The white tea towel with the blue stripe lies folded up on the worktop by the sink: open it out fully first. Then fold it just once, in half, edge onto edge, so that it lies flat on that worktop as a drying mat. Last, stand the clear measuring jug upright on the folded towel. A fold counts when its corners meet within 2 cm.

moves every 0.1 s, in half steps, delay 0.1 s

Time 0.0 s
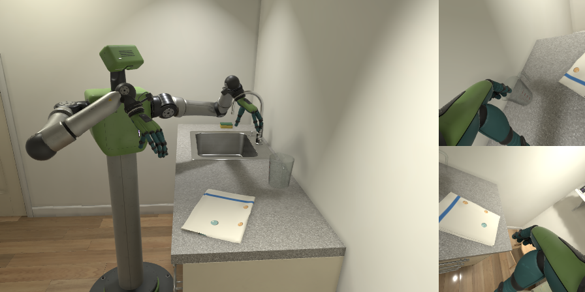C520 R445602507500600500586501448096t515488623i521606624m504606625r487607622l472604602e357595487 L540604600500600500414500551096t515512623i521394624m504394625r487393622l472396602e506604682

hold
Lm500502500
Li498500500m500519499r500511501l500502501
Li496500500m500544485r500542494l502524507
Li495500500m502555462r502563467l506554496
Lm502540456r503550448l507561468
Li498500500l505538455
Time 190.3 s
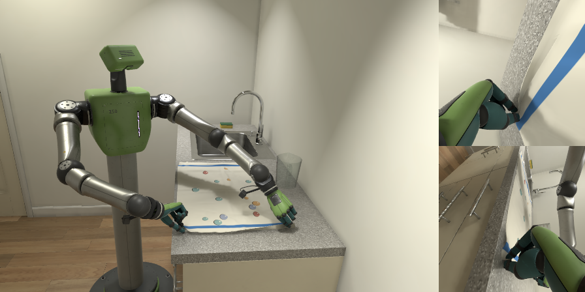C520 R475670484562579497516490598000t515537625i517550625m506544572r490540564l479539558e372624499 L575670496557581512487495599000t515461626i517447626m507457574r490460566l478461559e506617588

Rt502516495i503486495m500500497l501500498 Li502514495m500500497l501499497
Rm500500497r500500497l500500498 Lm500500497r500500497
Rm500500497l500500498 Lm500500497r500500497l501499498
Ri496489495m500500497r500500497l500500498 Lm500500497l500500498
R499506498m500500497r500501497l500501498 Lm500500497r500500497l500500498
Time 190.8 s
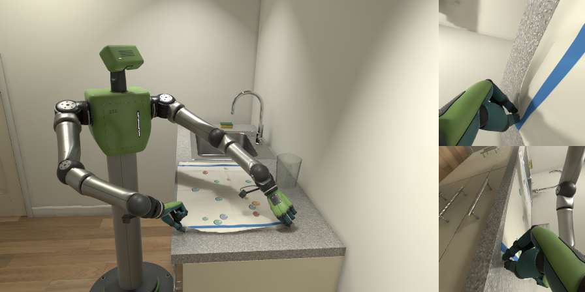C520 R475669484562579497516490598000t512539625i522548625m506544566r491540559l479540554e372624499 L575670497557581512487495599000t514462625i517449625m507457568r490460561l479460555e506617588

Ri497488495m500500497l500501498 Lm500500497l500500498
Rt507511497i502488495r499501498 Lm500500497r500499497l500499498
Rt507508498i501492497m500501499r499501499l500501499 Lm500500497l500499498
Rt507507498m500500501r499501500l500501500 Lm500499498r500499498l500499498
Rm500500502r500501501l500500501 Lr500499499
Rr500500502 Lm500499499r500499499l500499499
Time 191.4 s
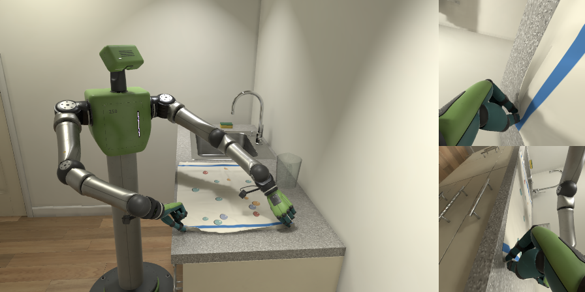C520 R475670484562579497516490598000t508539624i517549625m506544565r490542557l478541552e372624499 L575670496557581512487495599000t514462625i517449625m507456563r490459557l478459551e506617588

Rm500500502l501499501 Lm500499499r500499499
Lr499499499
Rr500500501l500500501 Lr499499499
Rl500500501
hold
Lr500499500
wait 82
R501486502 L500486500
R502472504 L498472501
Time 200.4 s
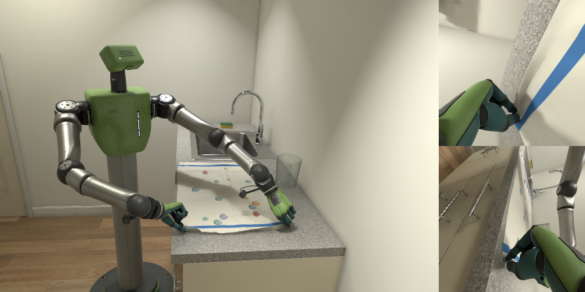C520 R475670484562579497516490598000t508538624i517549625m506544567r490542559l478541554e372624499 L575670496557581512487494599000t514462625i517449625m507455563r490457556l478458551e506617588

R503460505497500499500 L496460502
R503454505496500500500 L496456505496500500500e520484526
R502448508496500500500 L497448506493500499500
R502450508494500501500 L497448508491500500500
R500468504 L497466504
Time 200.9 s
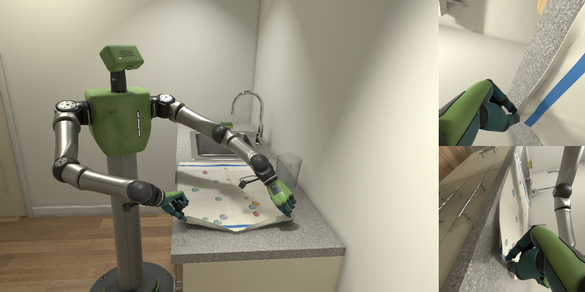C520 R476656485562579494516495598000t508538624i517549625m506544567r490542559l478541554e370620496 L574657497558581508487499599000t514462625i517449625m507455563r490457556l478458551e511613595

R501488502 L499490503497500499500
hold
hold
hold
hold
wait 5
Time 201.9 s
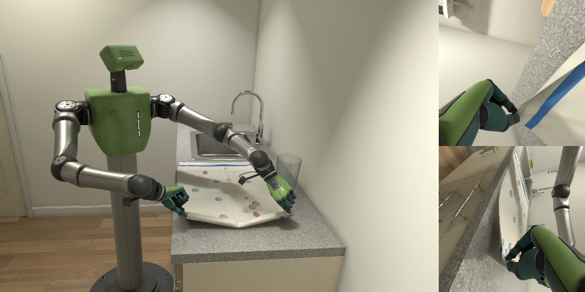C520 R476655486561579494516495599000t508538624i517549625m506544567r490542559l478541554e370619496 L574655498558581507487500599000t514462625i517449625m507455563r490457556l478458551e512613596

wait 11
R500476504e494484492 L500474504
R497450508499500498500e489474488 L499450507497498499500
R497438508e489474488 L500438509
R497440508497500499500e492474488 L500438509497498499500
R498440510497500499500e493474490 L500438509496498497500
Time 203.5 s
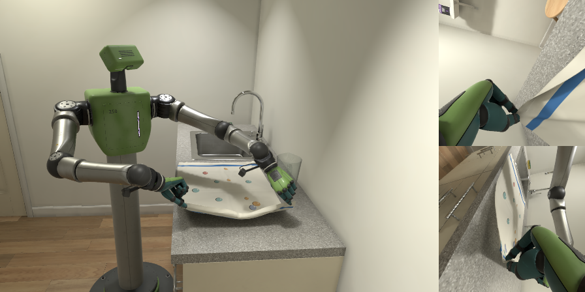C520 R476643487562578493516496599000t508538624i517549625m506544567r490542559l478541554e367613493 L574643499559581507486502599000t514462625i517449625m507455563r490457556l478458551e514609599

R498440510498500496500e494474492 L498440510496500497500
R500440509 L500440509497500499500
R500440509499500498500 L500442509497498499500
R498440510497500499500 L499440507497498499500
R497440508496500497500 L500440509496498497500
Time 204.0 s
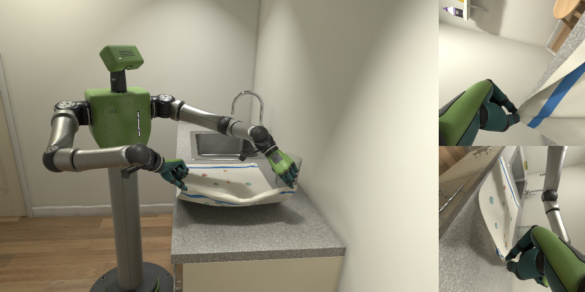C520 R476626490564577491517498599000t508538624i517549625m506544567r490542559l478541554e366606491 L574627502560580505485505599000t514462625i517449625m507455563r490457556l478458551e517604602

R497442508 L500440509
R498438510499500498500 L498440510497498499500
R498438510499500498500e500466496 L497440508496500500500
R498440510498500496500e500464496 L500440509496500497500
R498442510 L500440509496498497500
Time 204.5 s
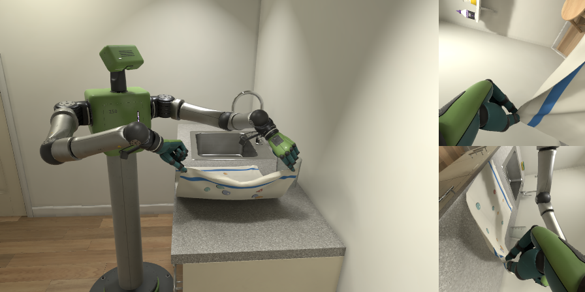C520 R475612492565575490517499599000t508538624i517549625m506544567r490542559l478541554e366600490 L574612504561579503484509598000t514462625i517449625m507455563r490457556l478458551e518600603

R499444507497500499500 L500444509
R500464504 L498464505
L499488503
hold
hold
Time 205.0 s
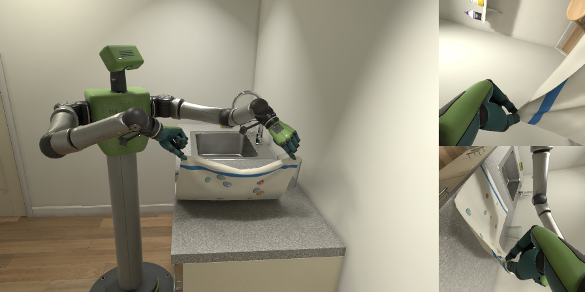C520 R475602493565575489517500599000t508538624i517549625m506544567r490542559l478541554e367594490 L574603505562579502484510598000t514462625i517449625m507455563r490457556l478458551e518595604

hold
hold
hold
hold
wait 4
R500498500 L502496499e502492504
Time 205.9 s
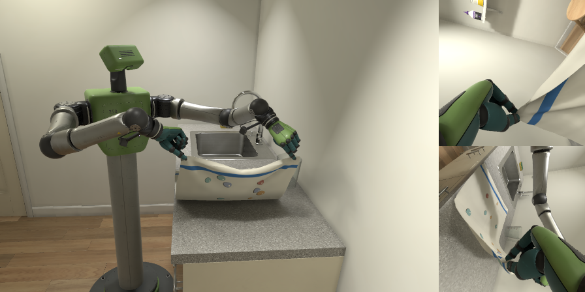C520 R475603493566575489517500599000t508538624i517549625m506544567r490542559l478541554e367594490 L574603505562579502483510598000t514462625i517449625m507455563r490457556l478458551e518596604

R503494501 L504484498497500499500
R505488502 L506468499
R505486502 L505462497497500499500
R504486500 L505462497496500500500
R506486499 L505462497
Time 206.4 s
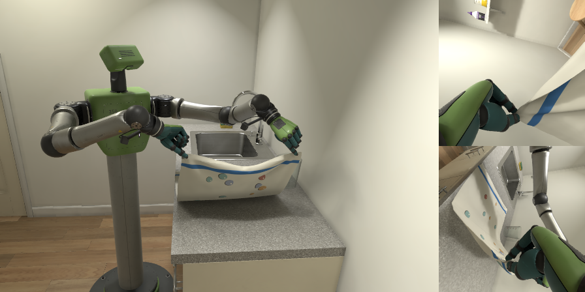C520 R476600494566575489517500599000t508538624i517549625m506544567r490542559l478541554e369593490 L575596505562578501483512598000t514462625i517449625m507455563r490457556l478458551e518591602

R507486501 L505464497497500499500
L504476498
hold
R500500500
hold
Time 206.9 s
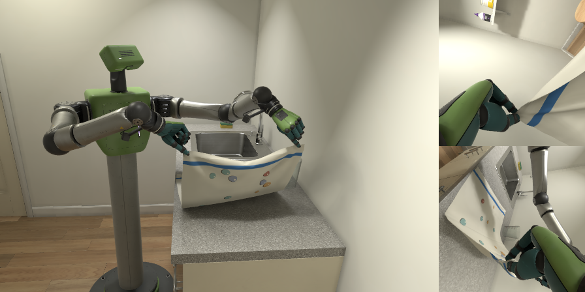C520 R477598494566575489517500599000t508538624i517549625m506544567r490542559l478541554e370591491 L576590504562578499484514598000t514462625i517449625m507455563r490457556l478458551e517589601

hold
hold
hold
hold
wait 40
R498498522 L498504530500498500500
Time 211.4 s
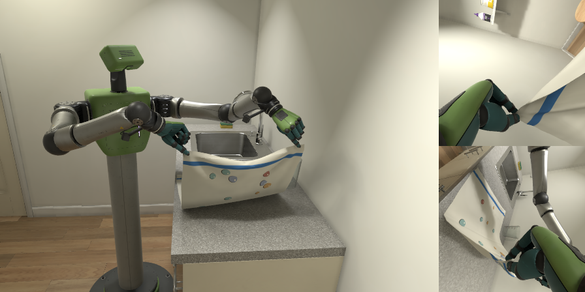C520 R477598494566575489517500599000t508538624i517549625m506544567r490542559l478541554e370591491 L576590505562578499484514598000t514462625i517449625m507455563r490457556l478458551e517589601

R496494545500498500500 L496508563501496502500
R495492556e487498496 L498510580501496502500
R494494553 L498508575503496501500
R493494551 L497510573503496501500
R495496552 L496508574503496501500
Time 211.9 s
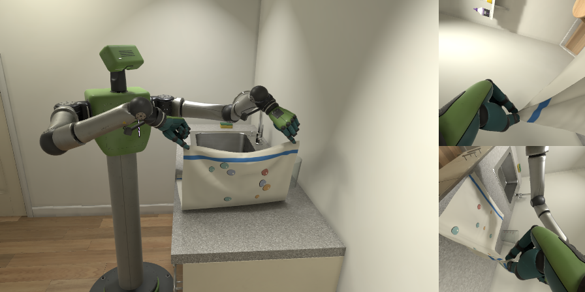C520 R476596507566575489516500599000t508538624i517549625m506544567r490542559l478541554e367591490 L575592523562578502480513597000t514462625i517449625m507455563r490457556l478458551e522593619

R496496554502498499500 L498510575503496501500
R494496553 L497512573503496501500e504500572
R493504551500498500500 L496518570501496502500
R492514554498498501500e495498498 L494524566501496502500
R492530554499498503500 L494536562
